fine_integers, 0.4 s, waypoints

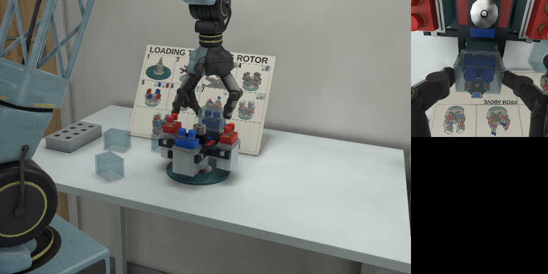R 676 92 150, 9 1 -100, -32 95 -3, 60, tips 0 -44 176, 30 96 176, 0 40 178, -30 95 176. Base. Camera -213 -663 514, 70 61 -36, 67 -74 3
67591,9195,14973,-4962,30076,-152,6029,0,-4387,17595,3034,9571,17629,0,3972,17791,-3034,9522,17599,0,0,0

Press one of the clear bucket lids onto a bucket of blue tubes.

67554,9205,14820,-4965,30077,-159,4596,0,-3445,17473,3034,9563,17636,0,2645,17510,-3034,9541,17591,-31,-5,0
